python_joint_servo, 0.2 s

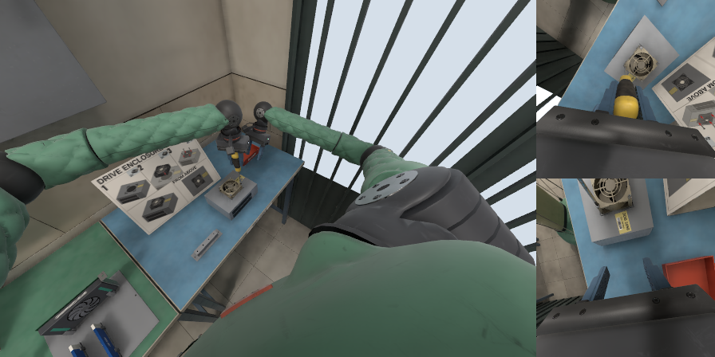R joints 26 55 -28 103 85 -94 -77, 684 -402 163, -12 41 -91, 96 28 0, 60. L joints 83 3 -94 98 83 -87 -131, 605 -270 257, 0 1 -100, 73 68 0, 29. Torso joints 878. Base. Head -38 50. Camera 124 -54 772, 50 -39 -77, -62 -79 0
right.servo_j([0.461, 0.967, -0.486, 1.805, 1.482, -1.637, -1.337])
right.gripper.move(0.060)
left.servo_j([1.457, 0.051, -1.637, 1.717, 1.441, -1.520, -2.293])
left.gripper.move(0.029)
torso.move(0.878)
base.move(0.000, 0.000, 0.000)
head.move(-0.664, 0.872)

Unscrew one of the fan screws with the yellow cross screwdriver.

right.servo_j([0.462, 0.968, -0.485, 1.807, 1.482, -1.637, -1.335])
left.servo_j([1.438, 0.059, -1.624, 1.725, 1.422, -1.523, -2.027])
left.gripper.move(0.000)
base.move(0.000, 0.000, 0.001)
